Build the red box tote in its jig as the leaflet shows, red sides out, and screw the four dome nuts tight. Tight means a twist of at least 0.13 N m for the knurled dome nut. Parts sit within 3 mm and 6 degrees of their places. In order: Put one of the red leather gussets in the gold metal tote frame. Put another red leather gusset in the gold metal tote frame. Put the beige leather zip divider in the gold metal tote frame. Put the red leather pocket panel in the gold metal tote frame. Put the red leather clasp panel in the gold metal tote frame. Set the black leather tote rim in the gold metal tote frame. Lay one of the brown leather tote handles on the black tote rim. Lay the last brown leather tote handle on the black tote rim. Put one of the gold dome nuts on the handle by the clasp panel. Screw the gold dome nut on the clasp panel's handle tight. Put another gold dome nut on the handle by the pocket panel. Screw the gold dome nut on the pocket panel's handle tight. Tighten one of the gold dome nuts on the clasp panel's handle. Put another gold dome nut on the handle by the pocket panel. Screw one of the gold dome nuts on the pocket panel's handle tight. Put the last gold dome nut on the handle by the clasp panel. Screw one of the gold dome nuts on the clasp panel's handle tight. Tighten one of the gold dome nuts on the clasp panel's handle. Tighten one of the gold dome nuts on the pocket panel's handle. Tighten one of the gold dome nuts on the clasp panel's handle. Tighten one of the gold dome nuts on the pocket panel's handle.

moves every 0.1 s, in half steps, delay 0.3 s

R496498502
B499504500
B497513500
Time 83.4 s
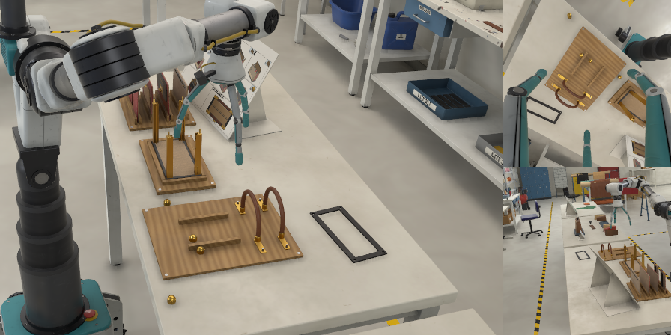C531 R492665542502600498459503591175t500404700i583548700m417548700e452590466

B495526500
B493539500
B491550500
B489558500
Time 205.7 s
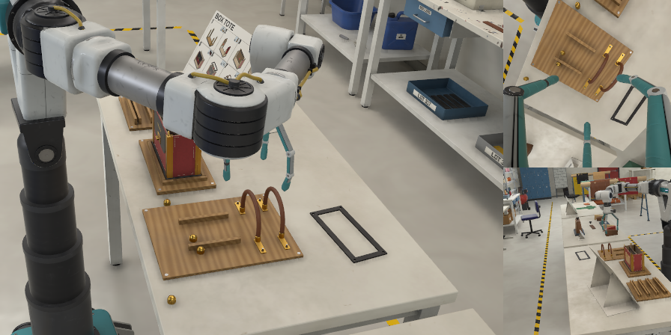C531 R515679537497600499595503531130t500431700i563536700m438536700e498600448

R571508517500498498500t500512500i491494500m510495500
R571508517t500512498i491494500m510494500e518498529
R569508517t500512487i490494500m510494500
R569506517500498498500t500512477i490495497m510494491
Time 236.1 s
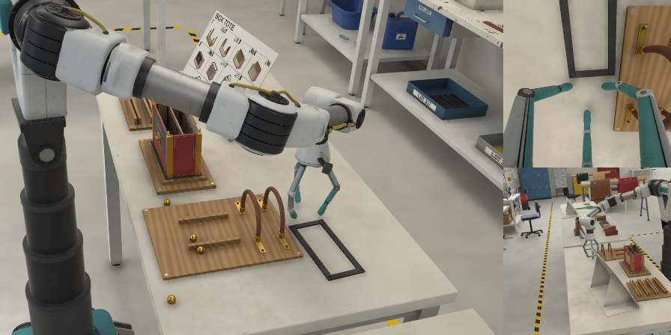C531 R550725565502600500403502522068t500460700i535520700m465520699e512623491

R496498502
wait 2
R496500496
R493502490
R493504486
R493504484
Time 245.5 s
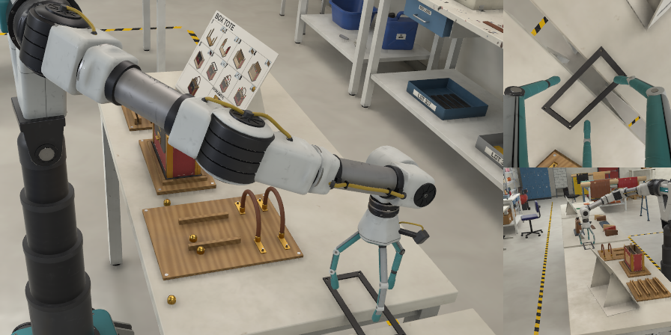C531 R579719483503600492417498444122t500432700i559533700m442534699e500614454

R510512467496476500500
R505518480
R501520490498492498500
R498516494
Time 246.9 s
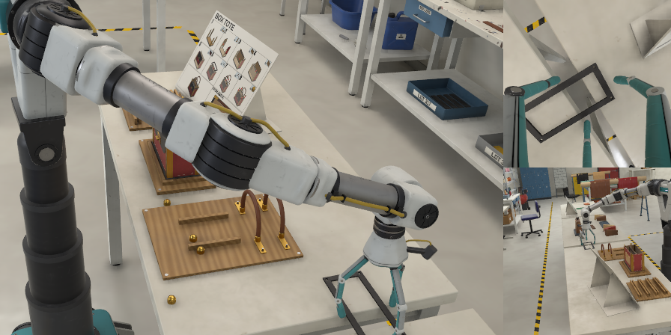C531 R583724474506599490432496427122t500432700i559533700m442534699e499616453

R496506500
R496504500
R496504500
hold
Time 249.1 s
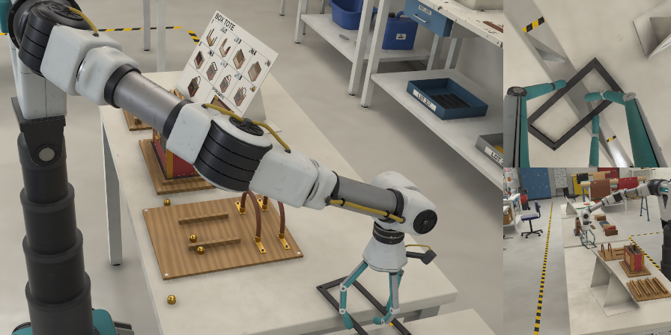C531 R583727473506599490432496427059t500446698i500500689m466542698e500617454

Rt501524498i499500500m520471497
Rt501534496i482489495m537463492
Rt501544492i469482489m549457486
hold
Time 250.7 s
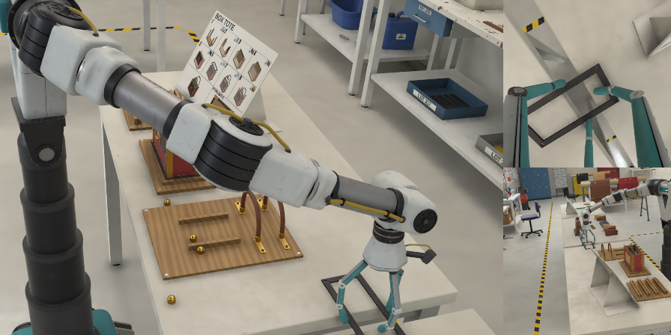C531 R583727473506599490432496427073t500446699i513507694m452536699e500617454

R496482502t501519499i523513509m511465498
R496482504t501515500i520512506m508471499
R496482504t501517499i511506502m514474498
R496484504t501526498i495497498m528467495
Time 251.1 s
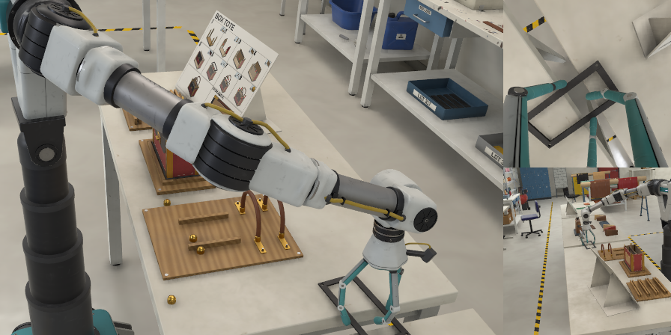C531 R583726474506599490432496427067t500447698i507504692m458540699e499617453

Rt501538494i477487491m544459489
R496492502t501543492i472484489m549456485
R496494502t501543492i481489492
Rt501537494i499500501m537454489
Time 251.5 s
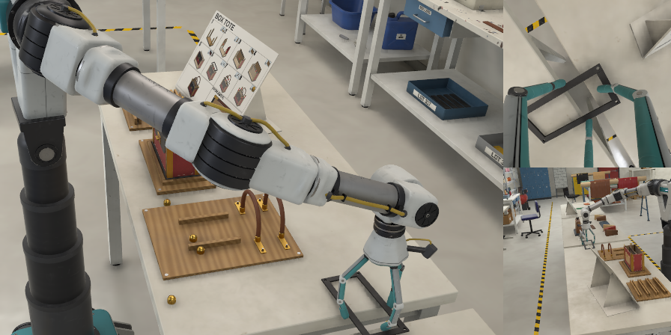C531 R583724474506599490432496427083t500445699i524514697m450534699e499616453

Rt501528497i515509507m521455494
Rt501521499i522513509m512462497
R496496502t501515500i524513507m507471499
R496496506t501514500i517510504m510476499
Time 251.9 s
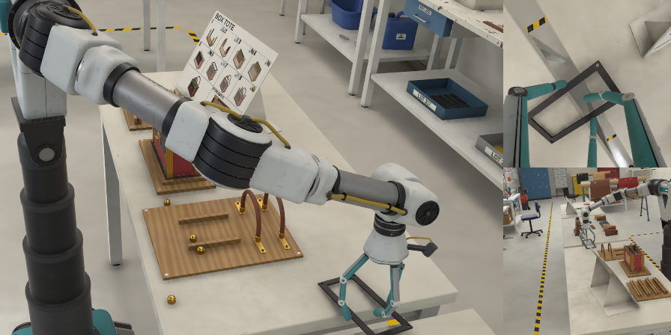C531 R583723474506599490432496427062t500447698i499499688m459540698e499616453

R495496510500502500500t501522498i503501500m521472497
R495496514t501532496i483490494m538463492
R495496516t501543492i470484488m550456485
R495496518500502500500t501543492i475486490
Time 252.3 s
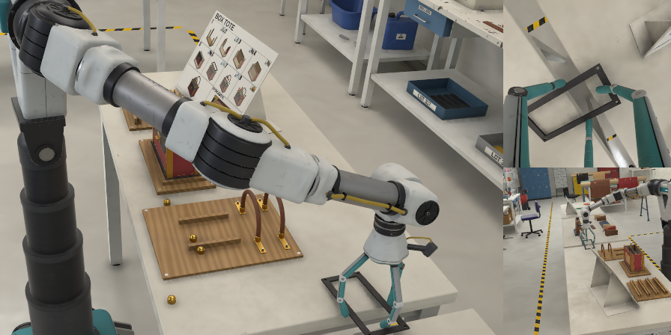C531 R583723474506599490432496427084t500444699i526515698m450534699e499616453

R493496520t501541493i491495497m542454487
R494496522500502500500t501532496i510505506m526453492
R494496522500502500500t501524498i521512509m513459496
R496496524500504500500t501519499i523513508m509466498
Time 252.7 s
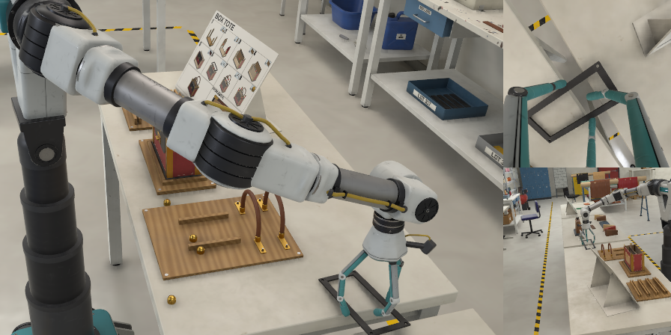C531 R583723476506599490431496427061t500447699i500500688m459540699e500616454

R496496524t501515500i519511505m507472499
R496496526504504500500t501518499i509505502m515473498
R496496526506502502500t501527497i492495497m530467495
R496496526508502503500t501540494i474486491m546458488
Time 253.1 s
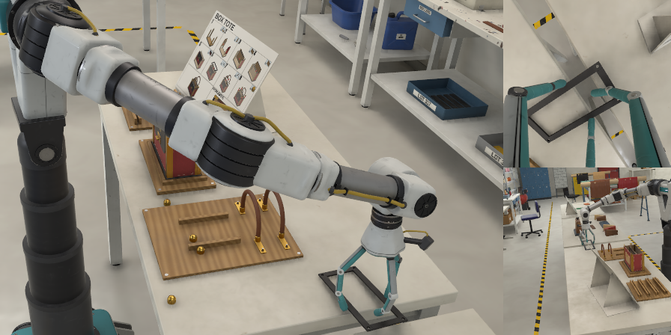C531 R582723480505599490430496428076t500445699i517510696m452536699e501616455

R496496524510502505500t501544492i473484489m549456486
R496498524512504505500t501542492i483490493m546454486
R496498524512504505500t501536495i503501502m533454490
R494498524512504505500t501526497i517510508m518456494
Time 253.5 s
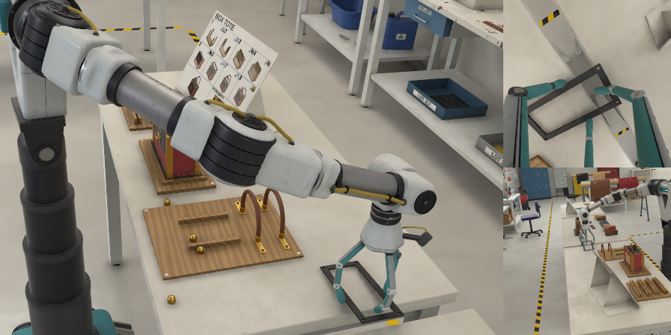C531 R582723484504600492429497429075t500446699i515509694m452536699e501616456

R496498526512504503500t501520499i523513509m512464497
R496498524512504503500t501516500i521512506m509470499
R496498526514504503500t501516500i514508503m512475499
R496498524514502505500t501524498i499500499m524470496
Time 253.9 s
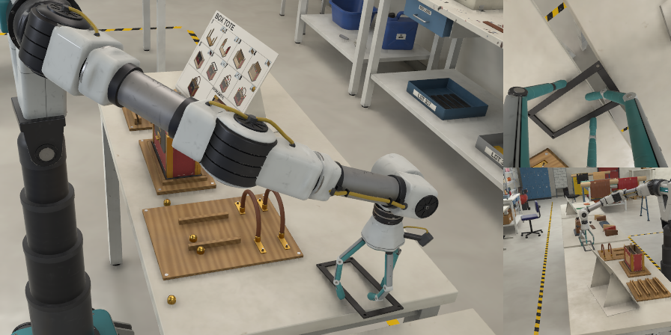C531 R581724488501600499428500431066t500447699i506503692m458540699e502618457

R496498524512502505500t501535495i481489494m540462491
R496498522512502505500t501543492i471484489m549456486
R494500522512504503500t501544492i478487491m549455485
R494500522512504503500t501538494i494497498m540453488
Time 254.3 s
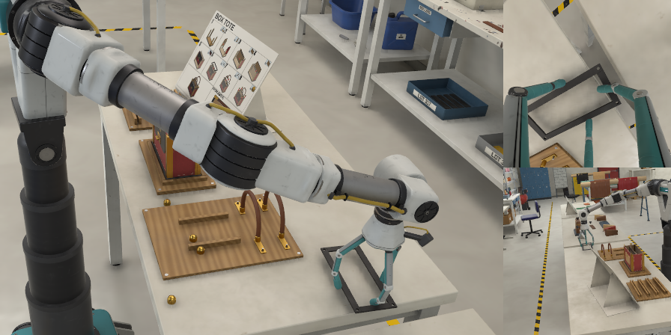C531 R581724493499600506426503432084t500444699i525514697m450534699e502619458

R494500522510504503500t501530496i513507506m524455493
R496498522510502503500t501522498i522512509m513461496
R497498520510502503500t501518499i523513507m509468498
R497498518510502503500t501515500i518510504m509474499
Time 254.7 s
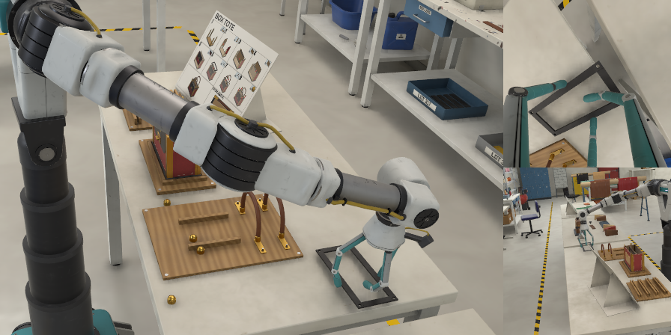C531 R580725497496599513425506434062t500447699i498499688m459540699e502621459

R495498516508502503500t501518499i506504501m518473498
R495498516508502501500t501528497i490494497m532466494
R495498514506502502500t501540493i473486490m548457487
Rt501543492i474485490m550456486
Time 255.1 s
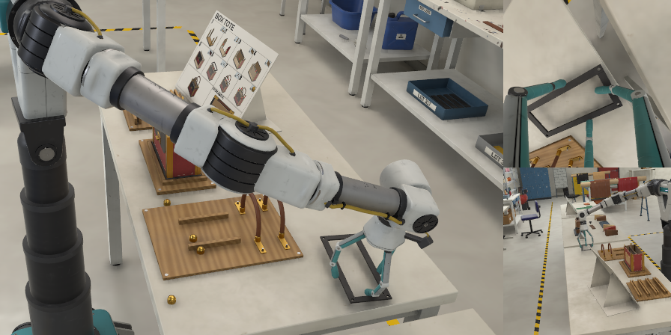C531 R580725501494598518424508435083t500445699i524513697m449535699e502622461

Ri485491495m546454487
Rt501534495i505502503m531453491
Rt501525498i518510508m516456495
Rt501519499i523513508m511464497
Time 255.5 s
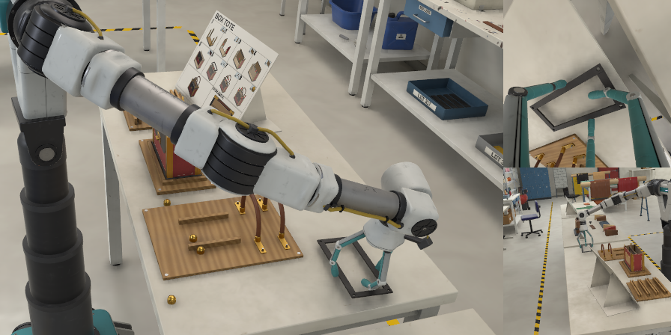C531 R580725503493597522423509436064t500447699i503502689m457539699e502624461

Rt501516500i520512506m508470499
R496494502t501516500i513508503m512475499
R496490502t501525498i497498499m526469496
R494482502t501536494i478488492m543461489
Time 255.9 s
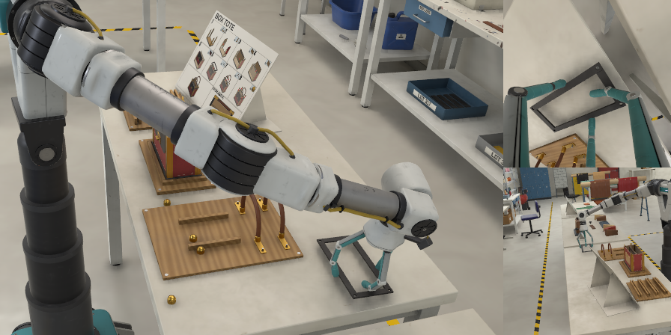C531 R580725503493597522423509436074t500445699i515508695m453536699e502624461

R494476500t501543492i472483489m550457485
R494470500502500500500t500543492i480488491m549455485
R494464500t501536494i498499500m536453489
R494460500t501528497i515509507m519455494
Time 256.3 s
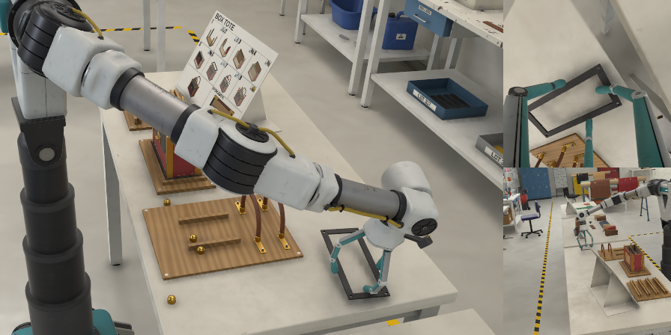C531 R580725503493597522423509436077t500445699i517510695m451535699e502623461

R494456502502500502500t501521498i523513509m510462497
R494454502t501517499i522513507m507468499
R494454502t501514500i517510504m508474499
R494454502502500500500t501520499i503502501m520471498
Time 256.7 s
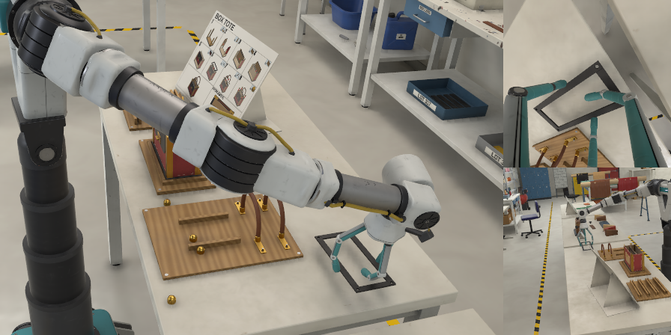C531 R579720503493597523423510436064t500447699i504502691m460541699e502621459

R494456502t501530497i484492495m536463493
R494456502t501542493i469484488m549456486
R494456502502500500500t501543492i475485490m550456485
R494456502t501542492i490493496m543454486
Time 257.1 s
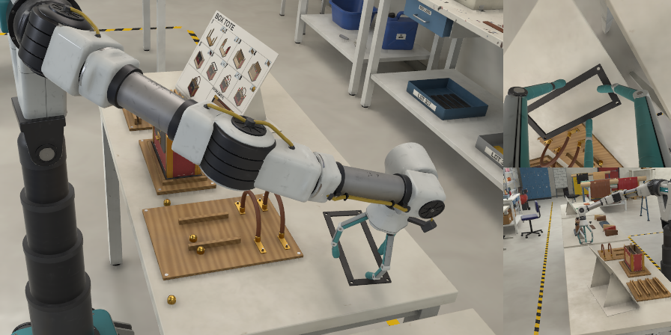C531 R579713504493597524423510437084t500445699i526515698m450534699e501618457

R494456500502500502500t501534495i510504505m528453491
R492458501502498502500t501525498i521512509m513458496
R492462501t501519499i523514508m508465498e502484496
R494468502t501515499i520512505m506471499
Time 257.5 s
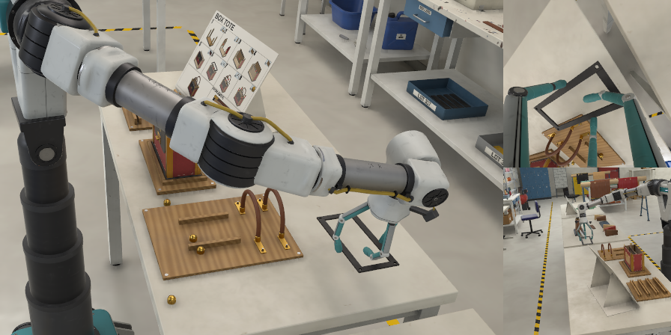C531 R579707504493597525423511437062t500447699i497499687m461541699e500616455

R496474502t501517499i511506502m514474498
R496482502t501525498i494497498m530467495
Rt501537495i474486491m544459489
Rt501543492i472484489m550456485
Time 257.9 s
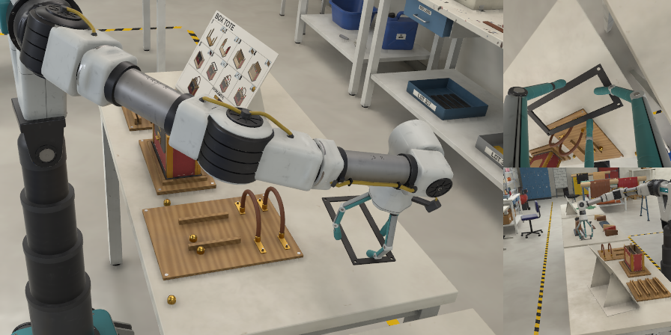C531 R578701504492596526424511436081t500445699i522513697m450535699e500613453

Ri483489493m547454486
Rt501536494i503501502m533454490
Rt501527497i517509508m517455495
R496494502t501519499i524514509m509465498
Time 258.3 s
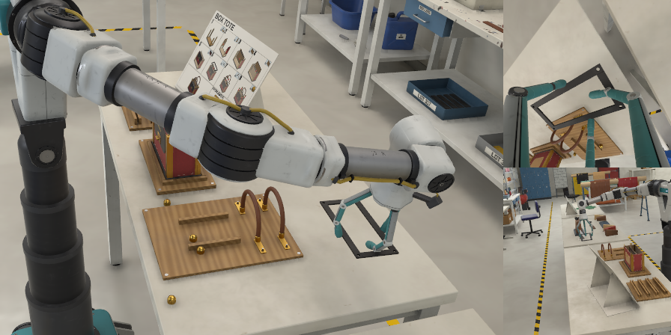C531 R578699504492596526424511436065t500446699i503503690m456538699e500612453

R492492505t501515500i523513507m506471500
R489488509502500500500t501514500i516509503m510476499
R479484517t501521499i500502500m523471497
R472478524t501532496i479489493m538463492
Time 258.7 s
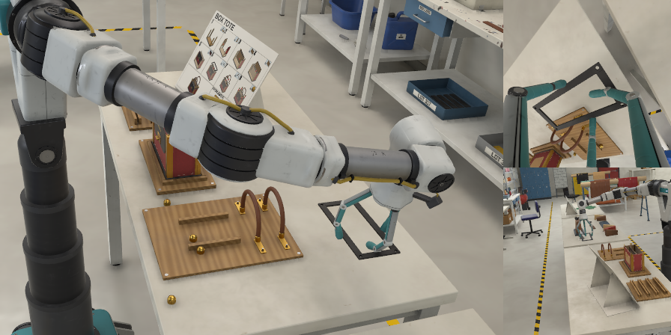C531 R578699504492596526424511436073t500446699i514508695m454537699e500612453

R462470533t501542492i467483487m550456485
R455464539t501543492i477485490
R445458548t501540493i494495498m541453487
R438452554502502500500t501531496i514507507m524453492
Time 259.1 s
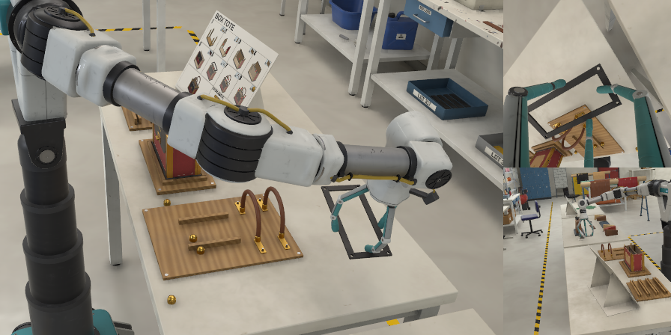C531 R576697506492596526424511436080t500445699i520513696m451535700e499611451

R434450559t501523498i522513509m512459496
R430450563t501518499i523513508m507466498
R428454563t501515500i519511505m506472499
R426460565t501517499i509505502m514473498
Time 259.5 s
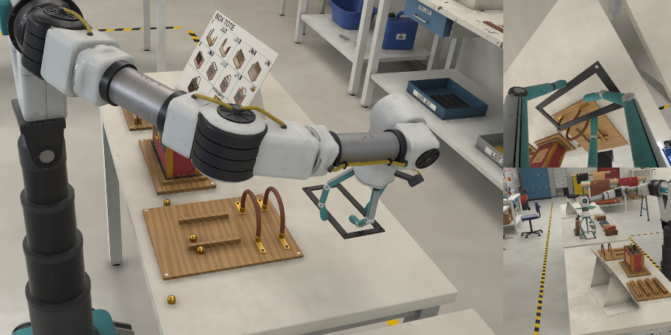C531 R568692513492596526424512436061t500447699i502501690m461541699e497609448

R424466567t501526498i490496497m530466495
R424472567502500502500t501538494i471485489m545459489
R424480567t501543492i473484489m550456486
R427488569i485490494m547455486
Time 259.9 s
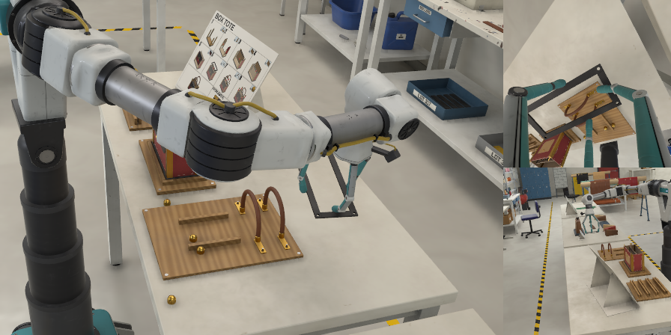C531 R557685523493596527423512437084t500445699i526515698m450534699e496607445

R425494569t501536495i505502503m533454490e509498511
R425496571t501526497i518510508m517456494
R425496571502500502500t501520499i523513509m510464498
R425496569t501516499i521512506m507470498
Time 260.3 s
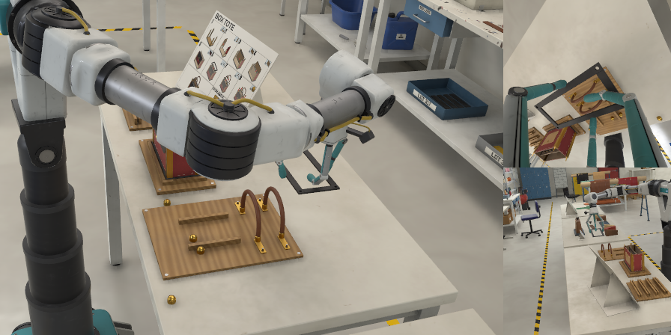C531 R546681534493596528423512437062t500447699i498499687m460541699e496607445

R423496569t501515500i515508503m511475499
R423496569t501523498i499501499m524469496
R423496569t501533496i479490493m540461491
R423496569t501543492i472484489m550456486
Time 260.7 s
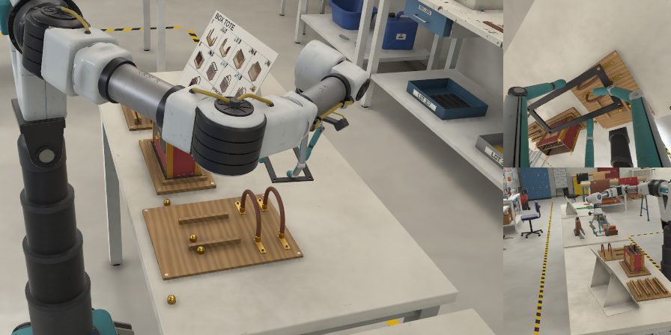C531 R534681545492596528423512438080t500445699i520512697m451535699e498607448

R425496569
R425496569502500502500t501540494i496496499m540454488e523500539
R425496571t501530496i512506506m524454492
R425496571t501523498i521512509m513460496
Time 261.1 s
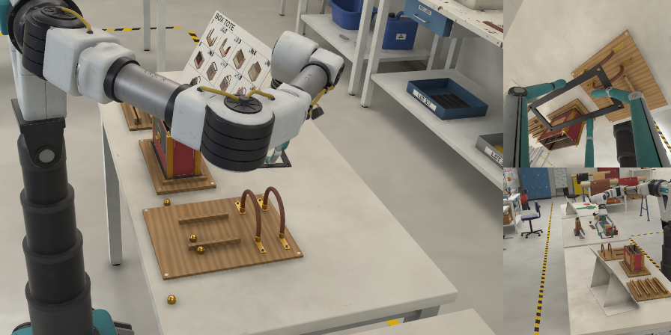C531 R522681556492596528423512438068t500446699i506505691m454537699e501608453

R425496571t501518499i522513507m508467498
R427496569502502500500t501515500i518511505m508473499
R425498569t501518499i508504502m516473498
R425498569t501527497i489495496m532466494
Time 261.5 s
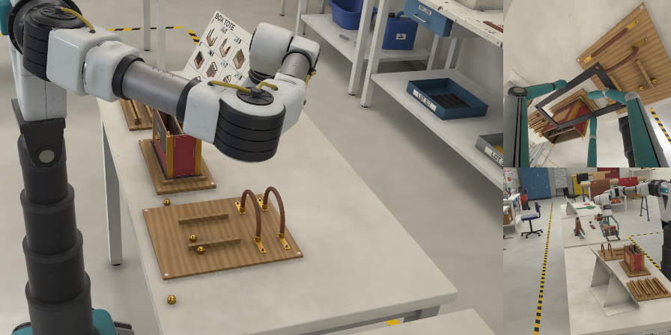C531 R510681568492595529423512438069t500446699i510506693m457539699e506608461

R423498569t501539494i471485489m546458488
R423498569t501543492i474485489m550456485
R423498569i487491495m546455486
R421498570t501535495i506502504m531454491
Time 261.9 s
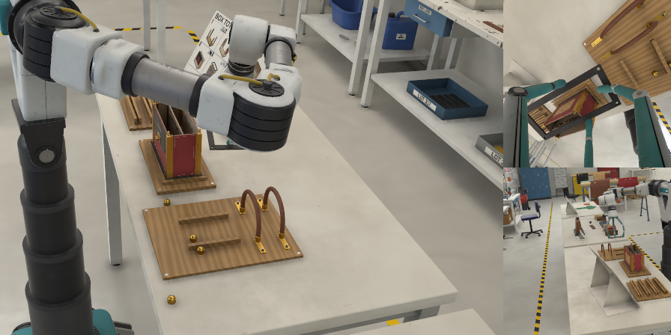C531 R498681579492595530422513438082t500445699i523513697m450535699e510609472

R423500569t501526498i519510509m515457496
R425504569t501520499i523513509m510464498e510502590
R430506563t501516500i520512506m507470499
R436508556t501518499i511507502m513473498
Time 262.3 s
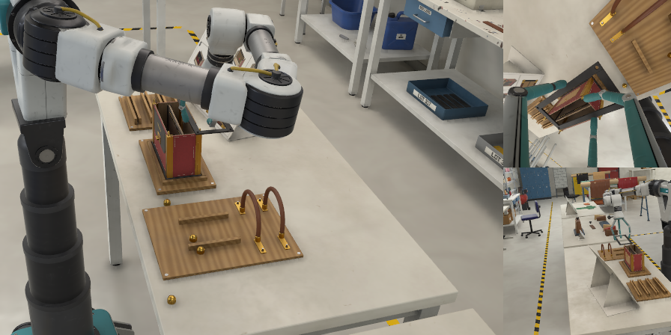C531 R486681590492595530422513438061t500447698i500500689m460541699e514610486

R445508548t501526498i494498498m528467495
R453508539t501538494i475487490m543460489
R464506529t501543492i473484489m549456485
R473504520t501543492i483489493m547455486
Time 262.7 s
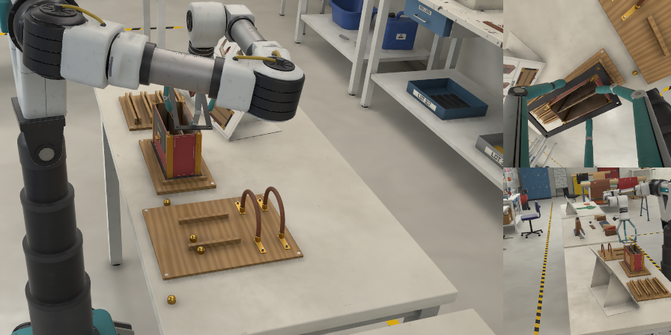C531 R475682600492595530422513438083t500444699i524514698m450534699e516611501

Rt501536495i503500502m535454490
Rt501527497i517509508m519456494
R496498502t501520499i523513509m512463498
Rt501516500i521512507m509470499
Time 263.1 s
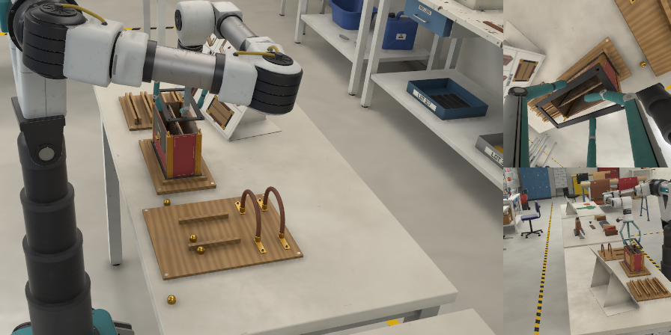C531 R469683606492595530422513438062t500447699i498499687m459540699e515612509

Rt501515500i515509503m511475499
Rt501523498i500502499m523469496
R496498500t501534495i480490492m537462491
Rt501544492i472484489m548456486
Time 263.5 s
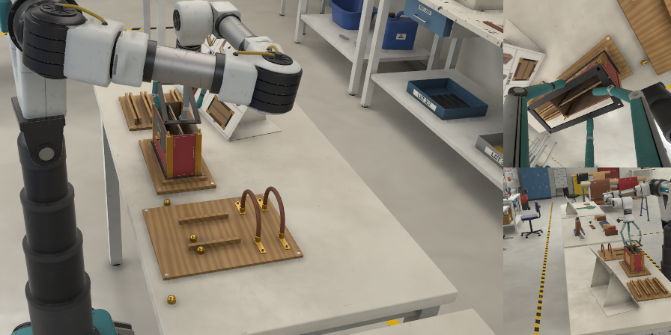C531 R468683606492595530422513438079t500445699i520511697m451535700e515612510

R496500500m548455485
Rt501539493i495496499m541453487
Rt501531496i511506506m527454492
Rt501523498i521512509m514460496
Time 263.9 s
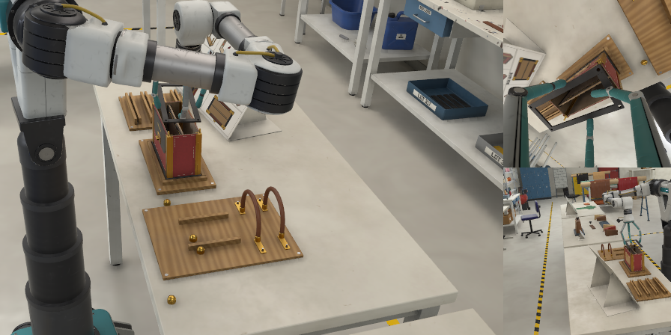C531 R468683606492595530422513438068t500447699i507505691m454537699e515612510

Rt501518499i522513507m510467498
Rt501515500i519510505m509473499
R498498500t501518499i508504502m517473498
R498500500498498498500t501529497i487494496m534464493
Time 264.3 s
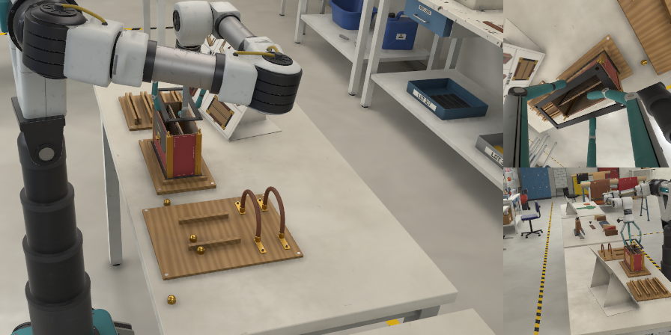C531 R468684606492595530422513438069t500446699i509506693m456538699e515613510

Rt501541493i468484487m549457486
R498504500496496496500t501543492i474485490m549456486
R498506500496496496500i489492496m544454487
R498510498494494494500t501534495i510504505m528453491
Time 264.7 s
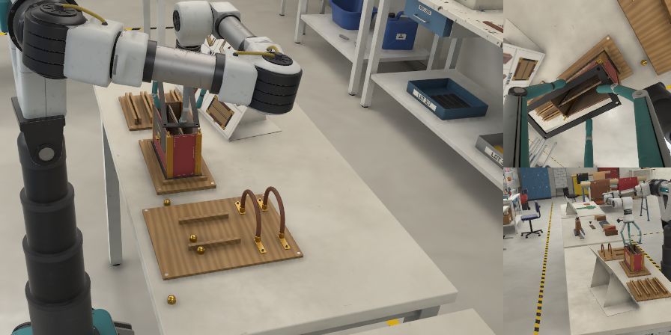C531 R468684606492595530422513438082t500445699i522513697m450534699e515613510

R498510498494494494500t501524498i521512509m514458496
R498510498494492494500t501519499i524514508m509466498
R500510500494492494500t501515500i520512506m507471499
R500508500494492496500t501517499i510506502m515473498
